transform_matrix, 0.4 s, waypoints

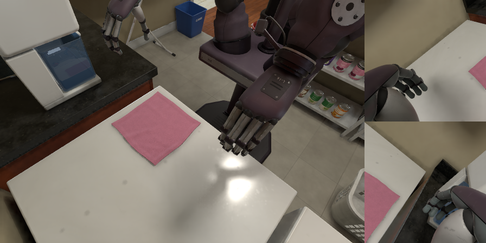R 505 -236 1047, 0 0 -100, 100 1 0, 94, tips 15 -12 140, 21 97 141, 4 97 141, -13 98 136, -27 99 121. L 530 195 1055, 0 0 -100, -100 1 0, 94, tips 15 12 140, 21 -97 141, 4 -97 140, -13 -98 136, -27 -99 121. Camera 807 264 1408, -44 -39 -81, -70 71 4
right matrix: -0.010 1.000 -0.003 0.505 1.000 0.010 -0.001 -0.236 -0.001 -0.003 -1.000 1.047; gripper: 0.094; thumb: 0.015 -0.012 0.140; index: 0.021 0.097 0.141; middle: 0.004 0.097 0.141; ring: -0.013 0.098 0.136; little: -0.027 0.099 0.121
left matrix: -0.006 -1.000 -0.002 0.530 -1.000 0.006 0.000 0.195 0.000 0.002 -1.000 1.055; gripper: 0.094; thumb: 0.015 0.012 0.140; index: 0.021 -0.097 0.141; middle: 0.004 -0.097 0.140; ring: -0.013 -0.098 0.136; little: -0.027 -0.099 0.121

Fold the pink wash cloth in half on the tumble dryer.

right matrix: -0.070 0.998 0.000 0.501 0.998 0.070 0.003 -0.182 0.003 0.000 -1.000 1.007; gripper: 0.058; thumb: 0.015 0.009 0.140; index: 0.021 0.077 0.141; middle: 0.004 0.077 0.141; ring: -0.013 0.078 0.136; little: -0.027 0.079 0.121
left matrix: -0.034 -0.999 0.003 0.511 -0.999 0.034 -0.003 0.107 0.003 -0.003 -1.000 1.020; gripper: 0.058; thumb: 0.015 -0.009 0.140; index: 0.021 -0.077 0.141; middle: 0.004 -0.077 0.141; ring: -0.013 -0.078 0.136; little: -0.027 -0.079 0.121
